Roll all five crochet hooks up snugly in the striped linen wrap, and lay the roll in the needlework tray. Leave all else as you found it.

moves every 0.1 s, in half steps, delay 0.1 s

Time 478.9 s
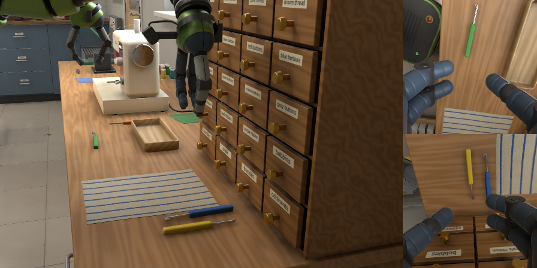C518 R498542437500600500468500595033t500474646i512525647m488525647e407496448 L424542559500600499593501537033t500525645i512476646m488476646e328521556

R498500496
hold
hold
hold
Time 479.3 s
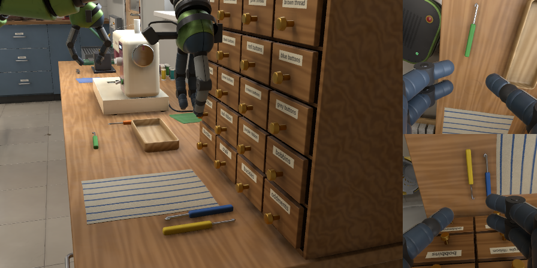C518 R499542436499600500469500595033t500474646i512525647m488525647e407495448 L424542559500600500593501537033t500525645i512476646m488476646e328521556

hold
R497500500 L497500500
R497506500e503506500 L497506500e503508500
R499518499e503518500 L499518499e503520500
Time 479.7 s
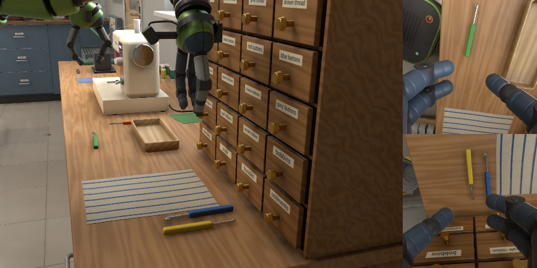C518 R499543436500600500469500595033t500474646i512525647m488525647e407496448 L424542559500600499593501537033t500525645i512476646m488476646e328521556

R499532499e503532500 L499534499e503536500
R497546500e503544500 L499548499e503546500
R497560500e501550501 L499560501e500552500
R497562500e501552501 L499562501e499554499
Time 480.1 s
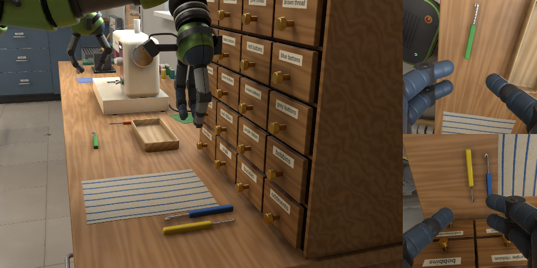C518 R499548436499600500469500595033t500474646i512525647m488525647e407500448 L424548559500600499593501537033t500525645i512476646m488476646e328525556

R497560500e503552500 L497562500e499554499
R497556500e503552500 L497558500e500554500
R497552500e503552500 L497552500e503554500
R497550500e503552500 L497550500e503554500
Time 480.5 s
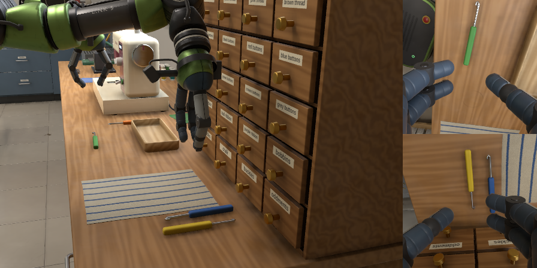C518 R499559436499600500469500595033t500474646i512525647m488525647e407509448 L424559559500600499593501537033t500525645i512476646m488476646e327534556

R499550499e503552500 L497552500e503554500
R499552499e503552500 L499554499e503554500
R499552499e503552500 L499554499e503554500
R497552500e503552500 L499552499e503554500
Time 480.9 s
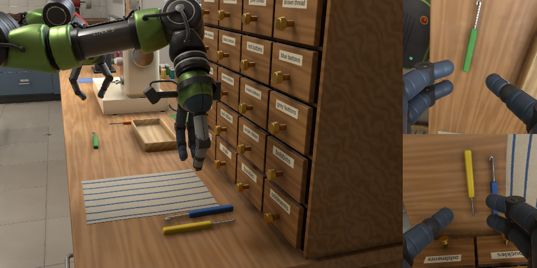C518 R499568436499600500468500595033t500474646i512525647m488525647e407518448 L424568559500600499593501537033t500525645i512476646m488476646e327543556

R499550501e503552500 L497550500e503554500
R499550501e503552500 L497550500e504554498
R497550500e503552500 L497550500e503556500
R497552500e503552500 L499554501e503556500
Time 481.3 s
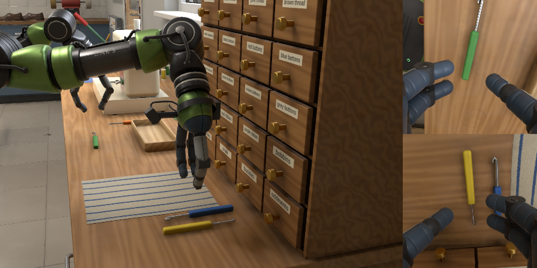C518 R499578436499600500469500595033t500474646i512525647m488525647e407529448 L424578559500600499593501537033t500525645i512476646m488476646e327555556

R497550500e503552500 L500550500e506556500
R499542499e503550500 L500542500e508556500
R499526499e503538500 L499528499e508542500
R499512499
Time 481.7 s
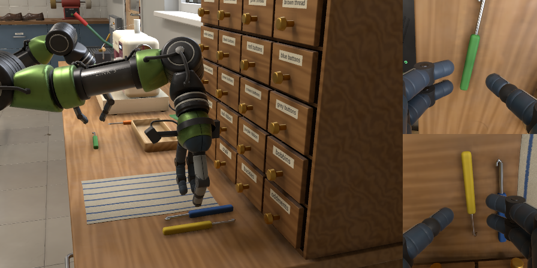C518 R499585436499600500469500595033t500474646i512525647m488525647e407536448 L424585559500600499593501537033t500525645i512476646m488476646e328561556

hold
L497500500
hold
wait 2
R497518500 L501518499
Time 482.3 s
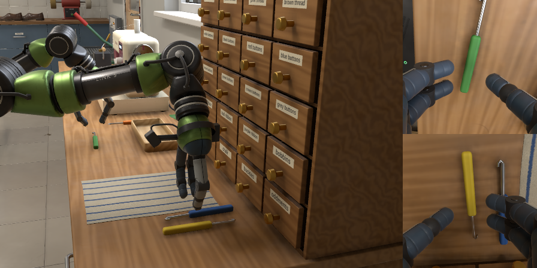C518 R499586436499600500469500595033t500474646i512525647m488525647e407539448 L424586559500600499593501537033t500525645i512476646m488476646e328564556

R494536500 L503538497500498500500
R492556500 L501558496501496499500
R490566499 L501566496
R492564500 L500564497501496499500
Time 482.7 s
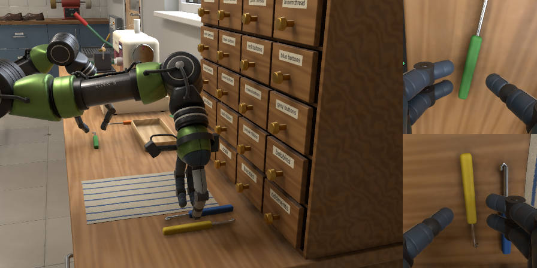C518 R498593436499600500469500595033t500474646i512525647m488525647e406540448 L424593559500600500593500538033t500525645i512476646m488476646e326564556

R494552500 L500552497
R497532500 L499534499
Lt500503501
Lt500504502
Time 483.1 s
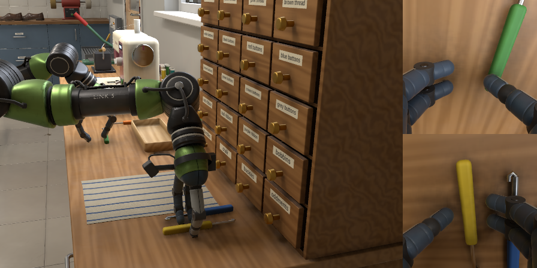C518 R497600436500600500469500595033t500475646i512525647m488525647e406540448 L425597559503600501592497539030t500523644i512476646m488476646e324563556

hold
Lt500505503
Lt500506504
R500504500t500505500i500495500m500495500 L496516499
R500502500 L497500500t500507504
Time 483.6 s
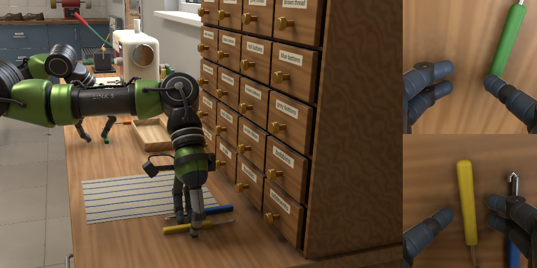C518 R497600436500600500469500595033t500475645i512525647m488525647e406540448 L425597559504600501592496539030t500523644i512476646m488476646e324563557

R500500500t500505500i500495500m500495500 L502484504t500508504
Rt500505500i500495500m500495500 L503468508
Rt500505500i500495500m500495500 L508460527t500506502
Rt500505500i500495500m500495500 L513464551499498501500t500498499
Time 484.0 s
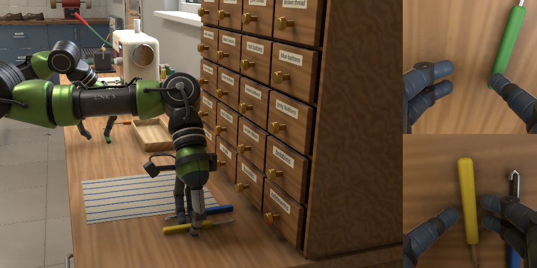C518 R498600436500600500469500595021t500480645i512519647m488519647e406540448 L425595559501600500592499539037t500530648i512476646m488476646e326564556

Rt500505500i500495500m500495500 L517476566t500496498
Rt500505500i500495500m500495500 L519486567t500496498
Rt500505500i500495500m500495500 L514492552
Rt500501500i500499500m500499500 L506496531
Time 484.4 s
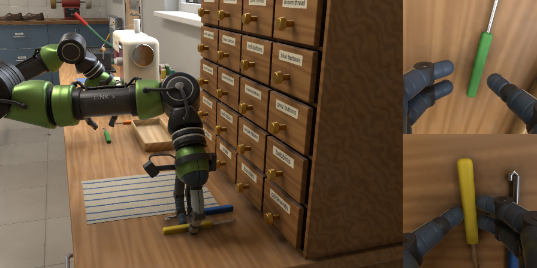C518 R497600436500600500469500595012t500485646i512514647m488514647e406540448 L428591569500600500592500540034t500526646i512476646m488476646e331565554

R497496500t500505498i500497498m500497498 L502498513
R497484500t500509496i500494497m500494497
R497470500t500511495i500491497m500492497
R499460499m500492497
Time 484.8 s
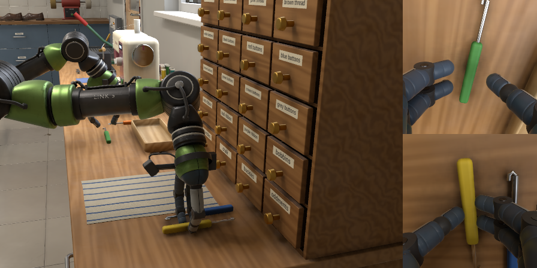C518 R497598436499600500469500595010t500487645i512513647m488513646e406541448 L429590572500600500592500540033t500526646i512476646m488476646e333565554

R499466499i500491497
R499478499m500491497
hold
hold
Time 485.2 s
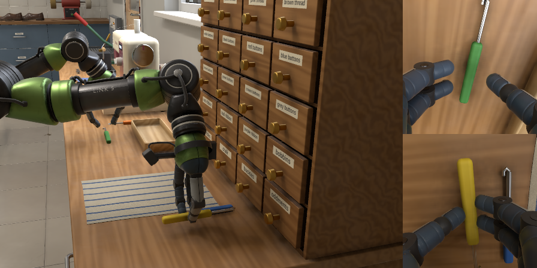C518 R497594436500600500469500595009t500487645i512513647m488513646e406541448 L429590572500600500592500540033t500526646i512476646m488476646e333565554

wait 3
R497496500
hold
hold
R497498500
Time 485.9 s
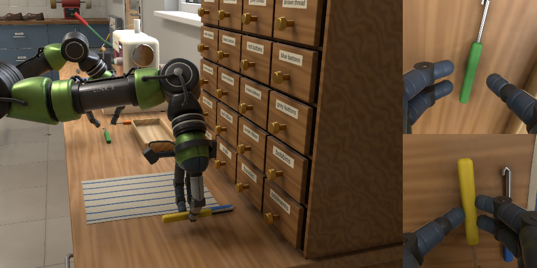C518 R497593436500600500469500595009t500487645i512513647m488513647e406541448 L429590572500600500592500540033t500526646i512476646m488476646e332565554

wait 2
L504518493500498500500
L508538488500496500500
L508548488
L504546493
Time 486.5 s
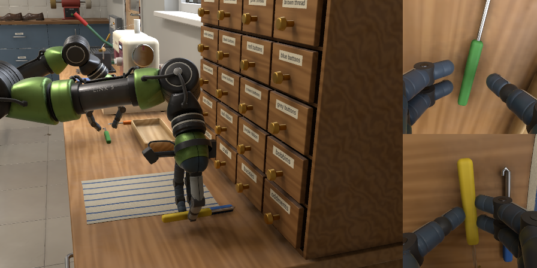C518 R497593436500600500469500595009t500487645i512513647m488513647e406541448 L430594571500600500591500541033t500526646i512476646m488476646e332565554

L501530496
hold
L500504500
hold
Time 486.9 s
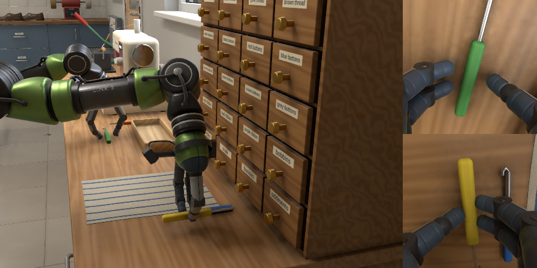C518 R497593436499600500469500595009t500487645i512513647m488513647e406541448 L431599570500600500591500542033t500526646i512476646m488476646e331565554

hold
hold
L499502499t500494500i500504501m500504501
L499504499
Lt500494500i500505500m500505500
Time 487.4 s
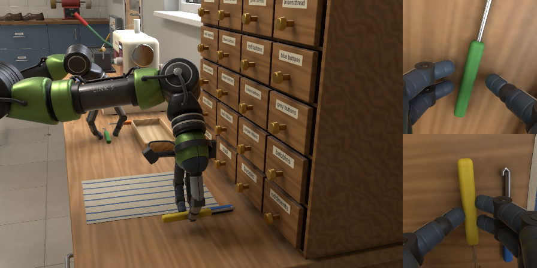C518 R497593436499600500469500595009t500487645i512513647m488513647e406541448 L431599570500600500591500542029t500523646i512477647m488477647e331565554

Lt500494500i500506500m500506500
Lt500494500i500506500m500506500
L497500500t500494500i500505500m500505500
Lt500494500i500506500m500506500
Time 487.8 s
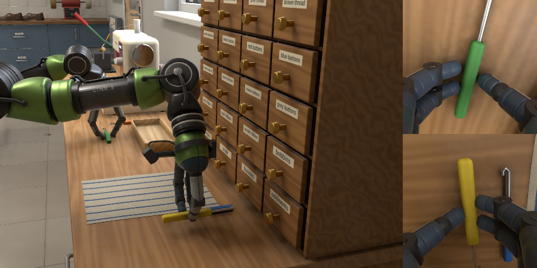C518 R497593436499600500469500595009t500487645i512513647m488513647e406541448 L431600570500600500591500542014t500515646i512484647m488484647e331565554

Rt500509497i500490496 Lt500494500i500506500m500506500
Lt500499499i500506499m500501499
L497500500t500495497i500503498m500504498
L497490500t500490496i500505497m500507497
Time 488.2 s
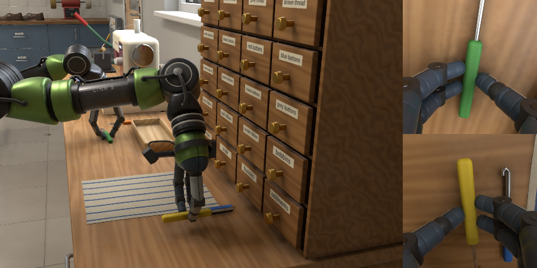C518 R497593436499600500469500595009t500486645i512513647m488513646e406541448 L431600570500600500591500542011t500514646i512487647m488485647e331565554

L499476501t500487495i500507497m500510497
L500464500
R497498500 L500462500i500509496m500510496
L499472499
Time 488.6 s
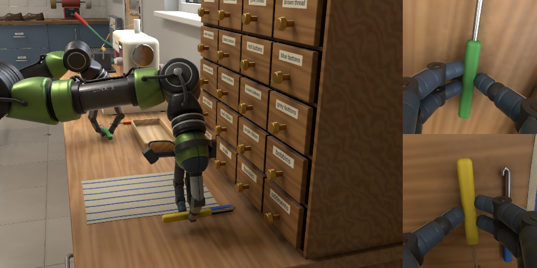C518 R497593436500600500469500595009t500486645i512513647m488513646e406541448 L431595570500600500591500542009t500512645i512486647m488486647e332565554

Lt500490496
hold
hold
hold
R487482502501498499500 L497482492500502500500
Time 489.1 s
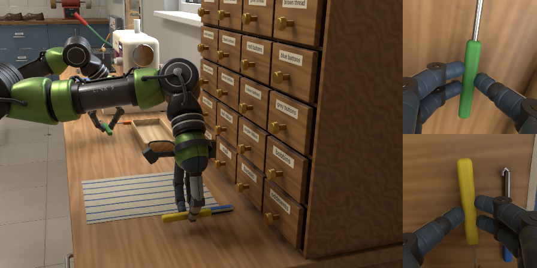C518 R497593436500600500469500595009t500486645i512513647m488513646e405541448 L431593570500600500591500542009t500512645i512487646m488486647e333565554

R475466506501496499500 L495464479500506500500
R447458516500486500500 L490452452500512500500
R417458523500474500500 L485450425500520500500
R386462533500464500500 L480450396500526500500
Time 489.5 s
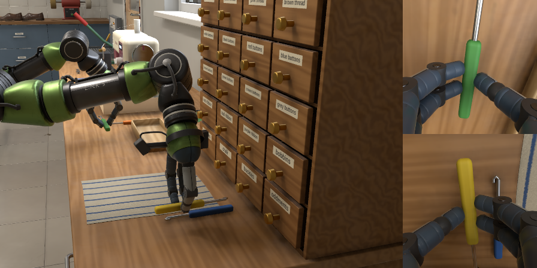C518 R490588438500600500462500593009t500486645i512513647m488513646e398547449 L430587564500600500593500536009t500512645i512487646m488486647e333565555

R364464539500456500500 L477448376500530500500
R351466544500452500500 L475448363499532501500
R344466545500448503500 L475450361499534501500
R343466547500446503500 L477456370499534501500
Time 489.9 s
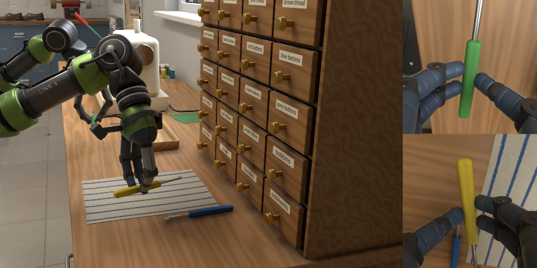C518 R470583444501600500443500582009t500486645i512513647m488513646e382556449 L427580545500600501598500521009t500512645i512487646m488486647e334565557

R341466545500444503500 L479462386497532500500
R344468545501444501500 L483468410497528500500
R348468544500446500500 L487474432497524500500
R362470540500448500500 L490484458499516501500
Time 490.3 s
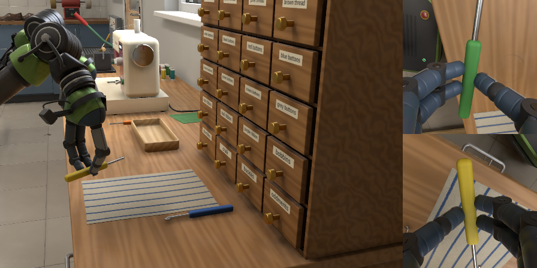C518 R442576452501600500418501557009t500486645i512513647m488513646e354565447 L423573526500600501600500502009t500512645i512487646m488486647e341566556

R379474534500450503500
R403480529500456503500
R427486522500462503500
R455490515501474501500
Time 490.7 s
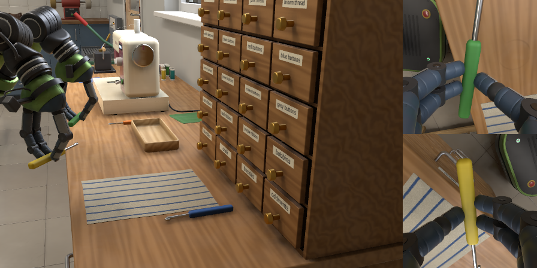C518 R425573457500600500407501536009t500486645i512513647m488513646e341566445 L423572523500600500600500498009t500512645i512487646m488486647e342566556

R478494506
hold
hold
hold
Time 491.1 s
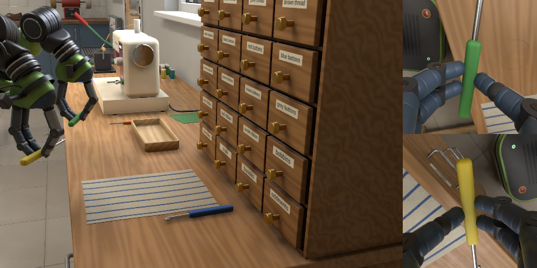C518 R422572458500600500404500528009t500486645i512513647m488513646e337565443 L423572523500600500600500498009t500512645i512487646m488486647e342566556

B501497502
B505489510
R499500499 B510477520
B515465530
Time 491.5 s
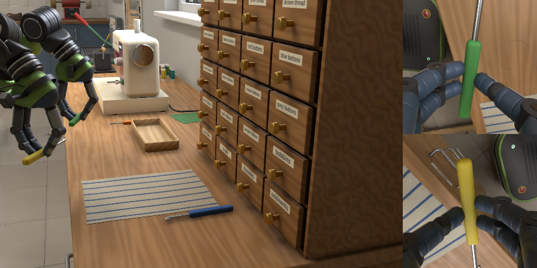C518 R423572458500600500403500526009t500486645i512513647m488513646e338565442 L423572523500600500600500501009t500512645i512487646m488486647e343566554

B519455537
B522448543
B524445547
B525444548
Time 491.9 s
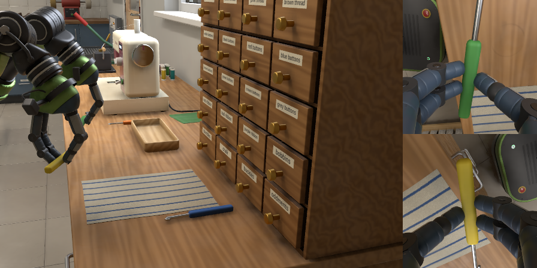C518 R437572449500600500401500514009t500486645i512513647m488513646e352565425 L429572513500600500599500512009t500512645i512487646m488486647e345566537

B524446546
B522451542
B519459536
B514468528
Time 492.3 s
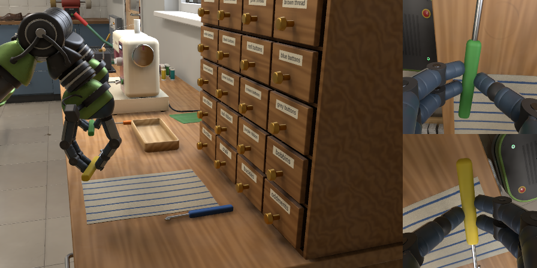C518 R453572442500600500400500501009t500486645i512513647m488513646e373565406 L437572505499600500597500526009t500512645i512487646m488486647e350566517

B509479519
B503490509
hold
hold
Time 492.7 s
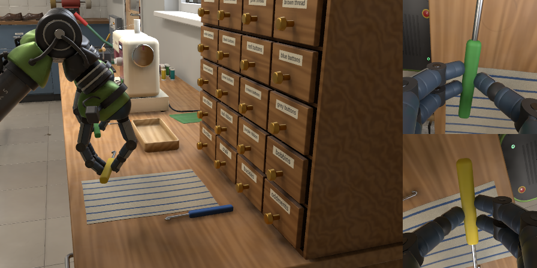C518 R459572441500600500400500496009t500486645i512513647m488513646e383565399 L439572503500600500595500530009t500512645i512487646m488486647e352566508

hold
L503500497
hold
hold
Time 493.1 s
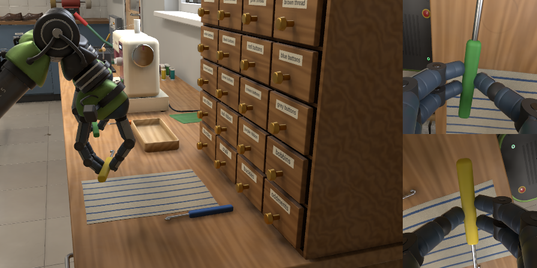C518 R459572441500600500400500496009t500486645i512513647m488513646e383565400 L439572503500600500595500530009t500512645i512487646m488486647e353566508

hold
hold
hold
hold
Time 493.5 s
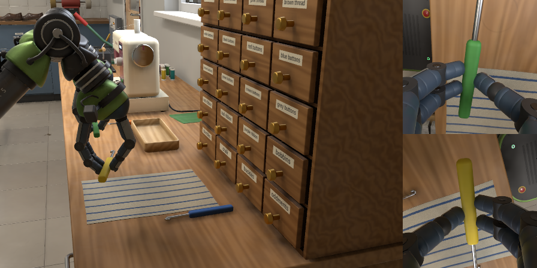C518 R459572441500600500400500496009t500486645i512513647m488513646e383565400 L439572503500600500595500530009t500512645i512487646m488486647e353566508

L514508485
L529516470
L550528451
L566536436500498500500
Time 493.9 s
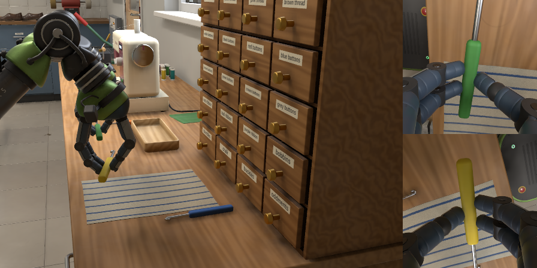C518 R459572441500600500400500496009t500486645i512513647m488513646e383565400 L442574500499600500595501530009t500512645i512487646m488486647e354566508

L581546420
L594554410
L598560405500498497500
L594566407
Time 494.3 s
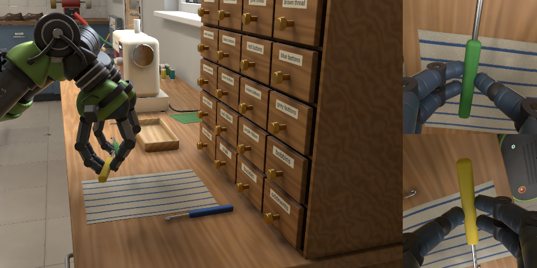C518 R459572441500600500400500496009t500486645i512513647m488513646e383565400 L458584485499600500595501531009t500512645i512487646m488486647e368564503

L577570424
L556570443499498499500
L533564468
L515552484
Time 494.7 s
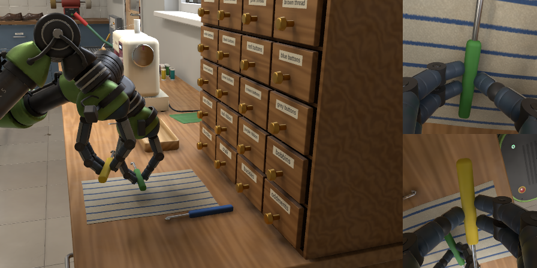C518 R459572441500600500400500496009t500486645i512513647m488513646e383565400 L470595474499600501595501532009t500512645i512487646m488486647e376563499

L503532494
L499516499
hold
hold
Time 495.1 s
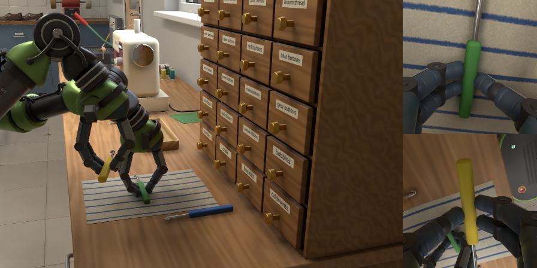C518 R459572441500600500400500496009t500486645i512513647m488513646e383565400 L470599474499600500595500532009t500512645i512487646m488486647e376563499

hold
hold
hold
L499498501
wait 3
L499496501t500495498i500504499m500505498
L497494500t500501500i500501500m500501500
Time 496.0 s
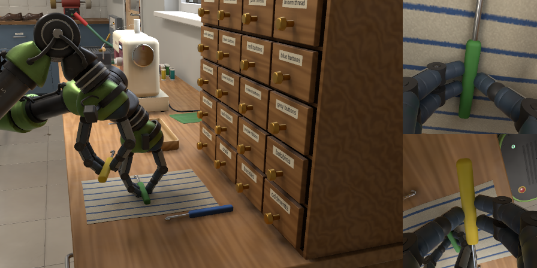C518 R459572441500600500400500496009t500486645i512513647m488513646e383565400 L470599474500600500595500532009t500512645i512487646m488486647e376563499

L497486500t500501500i500499500m500499500
L497478500t500502500i500497500m500497500
L500466500t500503500i500496500m500496500
L500458503t500509500i500492500m500492500
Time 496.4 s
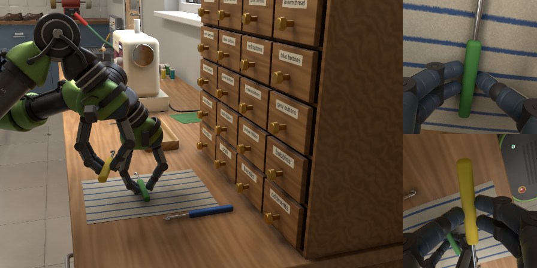C518 R459572441500600500400500496009t500486645i512513647m488513646e383565400 L470597474500600500595500533014t500515646i512484647m488484647e376563499

L499454516500500494500t500516500i500485500m500486500
R497500503 L499452533498500490500t500513500i500488500m500489500
R500506517501496493500 L502460565498498487500
R505514532504490484500 L507470597500496486500
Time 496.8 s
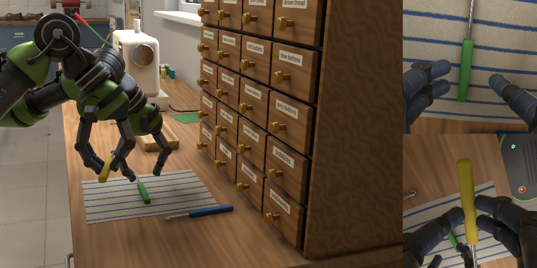C518 R459572441500600500400500496009t500486645i512513647m488513646e383565400 L471590477503600499595497532041t500529646i512471647m488472647e376563499

R510526553505486477500 L509480627501492484500
R513536570506484473500 L511486645504490484500
R517546590508482469500 L513488655505490486500
R520556601506480467500 L511488660505488486500
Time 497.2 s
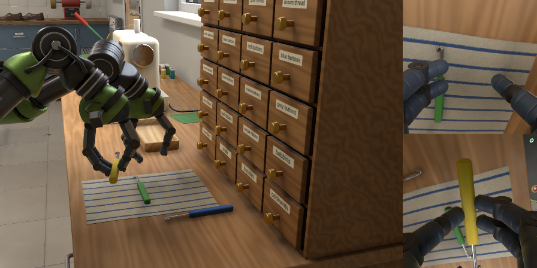C518 R461578452514599504402515487009t500486645i512513647m488513646e380565396 L473586501512599501592488537044t500531646i512470647m488470647e370564506

R521562606506480467500 L513488661507486487500
R520568599506480467500 L511490660508486488500
R515568577505482469500 L516490658510486490500
R507568554505482472500 L521492658508486491500
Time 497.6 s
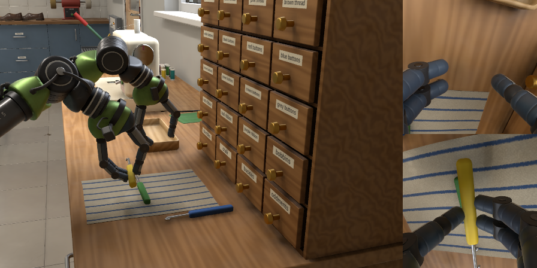C518 R465587467529595508407530478009t500486645i512513647m488513646e380565395 L475585525518598504589482543044t500531646i512470647m488470647e369564508

R502558530 L539496650507486493500
R499546513503492489500 L563500640506486494500
R499528504 L591508619504486496500
L613512605503486497500
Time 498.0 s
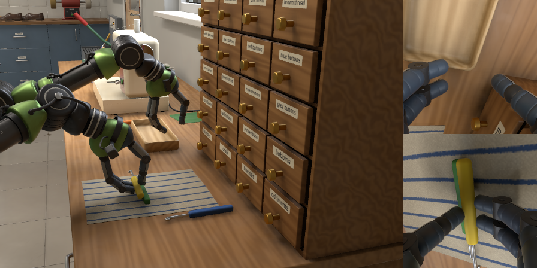C518 R466597472538592512413540473009t500486645i512513647m488513646e379565392 L483584549521597509584477549044t500531646i512470647m488470647e376563513

L620512600503488500500
R499502499 L619506604501488501500
L609500612501490501500
L598498615500490503500
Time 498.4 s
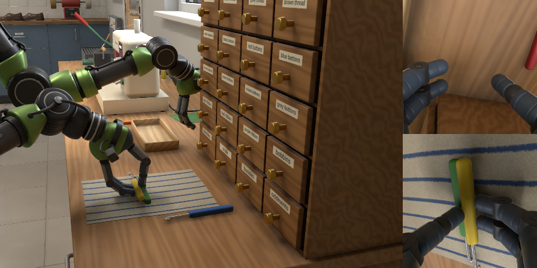C518 R466597472539591512413541473009t500486645i512512646m488513646e379565391 L502587567520597511581478555044t500531646i512470647m488470647e395555522

L585498608497492506500
L570502594497496509500
L553510569496498510500
L537516546496500510500
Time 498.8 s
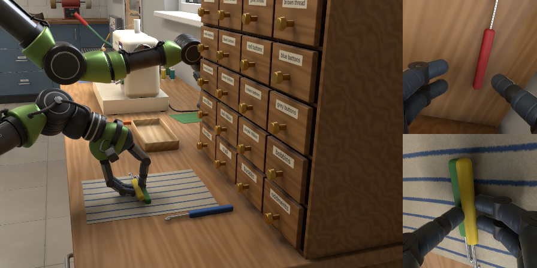C518 R466598472539591512413541473009t500486645i512512646m488513646e379565391 L516588585515598510579482558044t500531646i512470647m488470647e413541533

L519514524
hold
hold
hold
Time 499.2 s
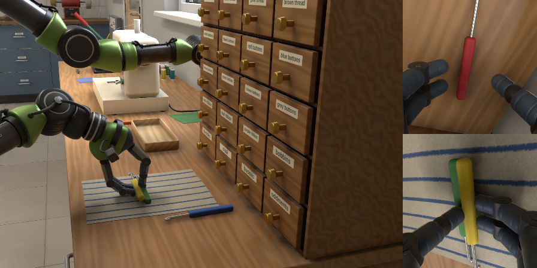C518 R466598472539591512413541473009t500486645i512512646m488513646e379565391 L519590590511599508580486558044t500531646i512470647m488470647e420531539

hold
hold
hold
L500498497
L498498496
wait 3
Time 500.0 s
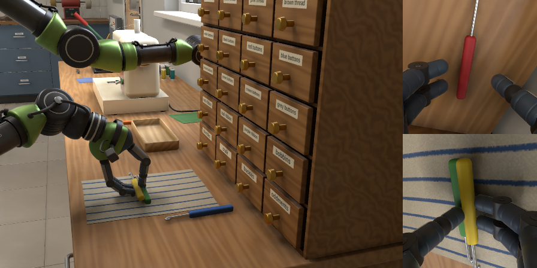C518 R466597472539591512413541473009t500486645i512512646m488513646e379565391 L519590589511599508580486558044t500531646i512470647m488470647e421531538

R500498497t500507497i500493497m500494497
R500494497t500502499i500498499m500498499
R497488497t500499500i500501500m500501500
R496480499t500498500i500502500m500502500
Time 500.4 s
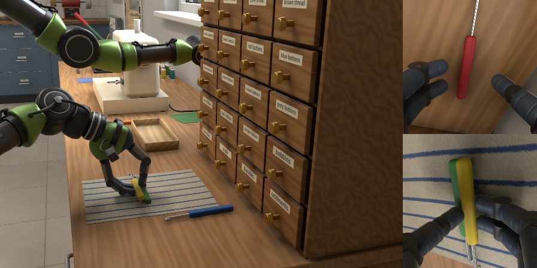C518 R466597472539591512413541473011t500485645i512513647m488513646e379565391 L520590589511599508580486558044t500531646i512470647m488470647e420531538

R494470497t500497500i500503500m500503500
R494460497t500496500i500504500m500504500
R500456494501504501500t500491500i500510500m500509500
R510458493504510504500
